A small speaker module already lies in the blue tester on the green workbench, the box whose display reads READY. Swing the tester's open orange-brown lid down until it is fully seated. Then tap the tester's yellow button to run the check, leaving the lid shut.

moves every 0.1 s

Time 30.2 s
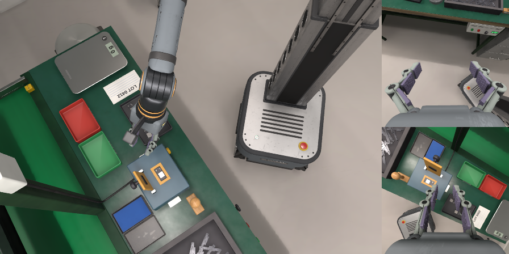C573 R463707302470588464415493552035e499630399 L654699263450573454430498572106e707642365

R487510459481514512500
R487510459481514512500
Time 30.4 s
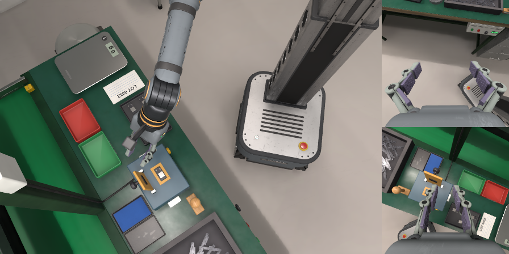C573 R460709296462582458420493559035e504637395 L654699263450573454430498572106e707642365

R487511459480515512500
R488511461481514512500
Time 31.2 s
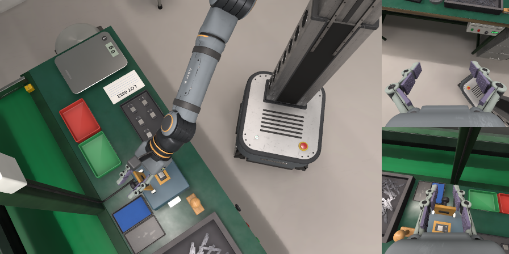C573 R455715278440561448434500576035e520650377 L654699263450573454430498572106e707642365

hold
hold
hold
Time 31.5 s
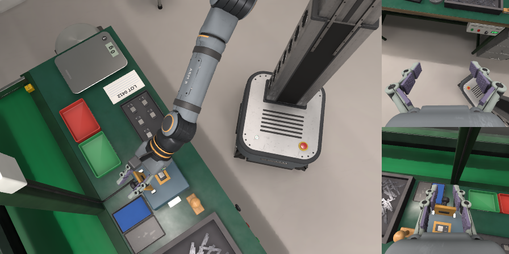C573 R455715278440560448435500576035e521650377 L654699263450573454430498572106e707642365

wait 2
R500498502
hold
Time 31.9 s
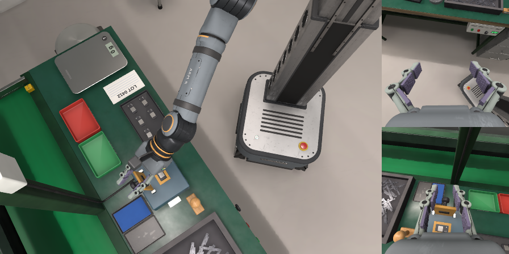C573 R455715278440560448435500576035e521650377 L654699263450573454430498572106e707642365

hold
hold
hold
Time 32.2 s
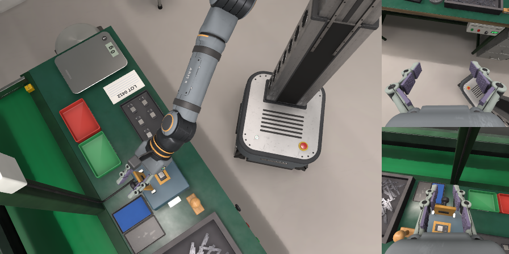C573 R455714278440560448435500576035e520650377 L654699263450573454430498572106e707642365

R502507503
R504513506
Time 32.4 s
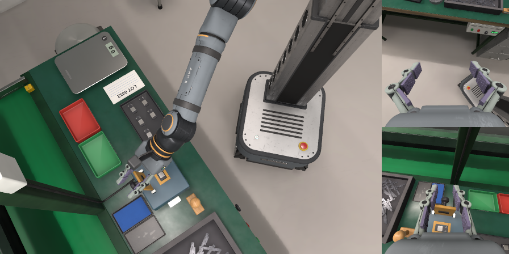C573 R455715278440560448435500576035e521650377 L654699263450573454430498572106e707642365

R509513510
R515507512500501500500
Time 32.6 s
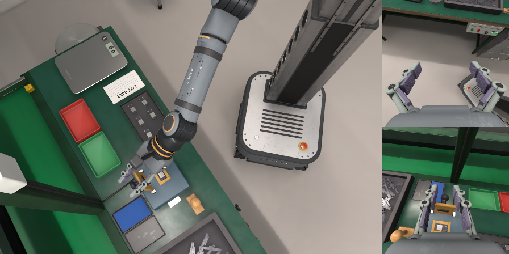C573 R456718279440560448435500576035e522650377 L654699263450573454430498572106e707642365

R521501515500502500500
R526498517
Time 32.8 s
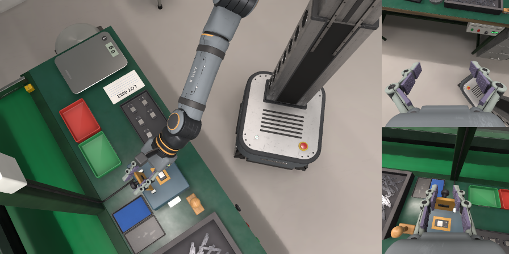C573 R459718281439560448435500576035e523651380 L654699263450573454430498572106e707642365

R530503520499502501500
R532509522
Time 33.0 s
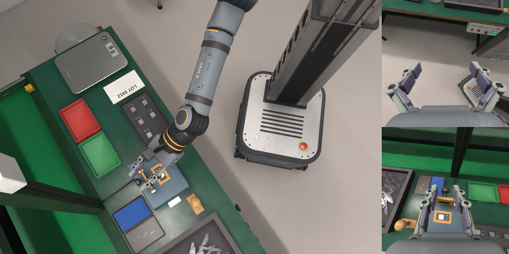C573 R462718284439560449436500577035e525652384 L654699263450573454430498572106e707642365

R532517522500502501500
R530522522
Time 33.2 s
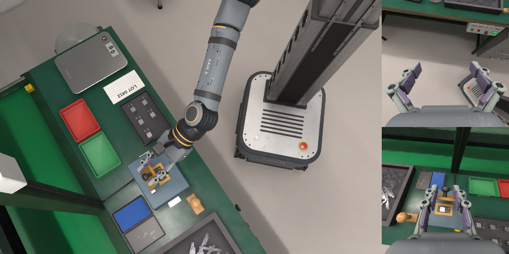C573 R468720288438559449437500577035e528653387 L654699263450573454430498572106e707642365

R527524520500502500500
R524524517
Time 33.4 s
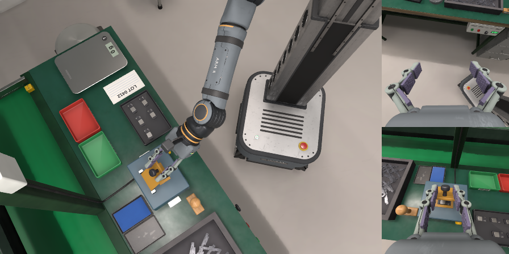C573 R473724291437559450437500578035e532654389 L654699263450573454430498572106e707642365

R519523514499502500500
R514522511
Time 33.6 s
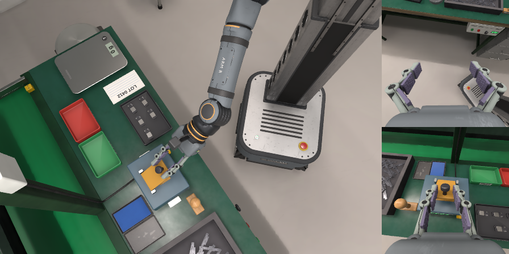C573 R476728293437559450438500579035e534655390 L654699263450573454430498572106e707642365

R509519507
R506516504500501500500
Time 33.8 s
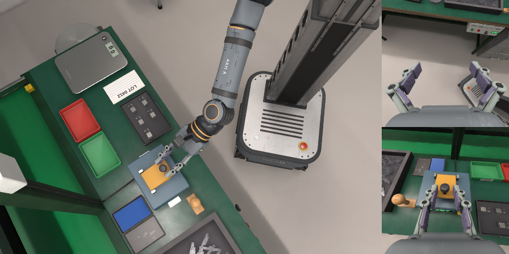C573 R478731295436559450439500579035e536656389 L654699263450573454430498572106e707642365

R503511502500502500500
R503506501
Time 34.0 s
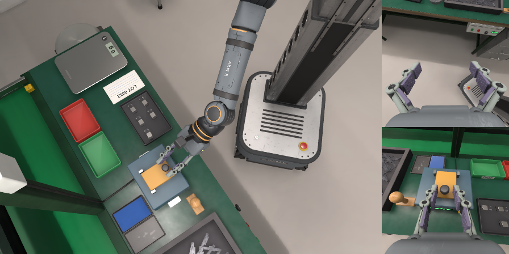C573 R479734295436559451439500579035e537656388 L654699263450573454430498572106e707642365

R507500506500502500500
R514495512500502501500
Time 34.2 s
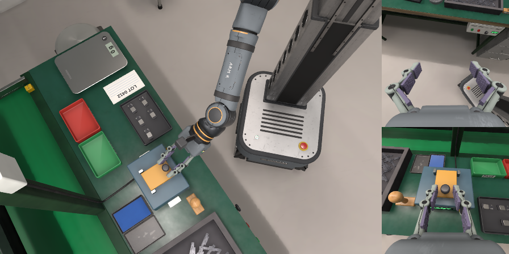C573 R479734295435559451440500580035e538656387 L654699263450573454430498572106e707642365

R521493519500503501500
R524493523499503501500
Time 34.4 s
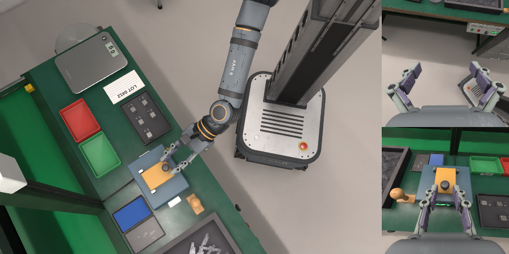C573 R482733297434558452441500581035e540656390 L654699263450573454430498572106e707642365

R519495519
hold
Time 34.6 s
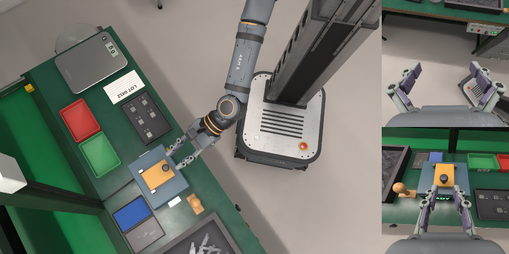C573 R486733301434558453442500582035e542656394 L654699263450573454430498572106e707642365

hold
hold
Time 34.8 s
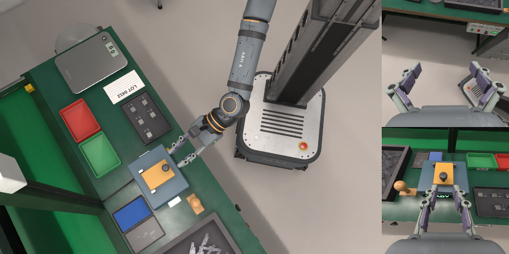C573 R487732302433558453443500582035e543656395 L654699263450573454430498572106e707642365

hold
hold
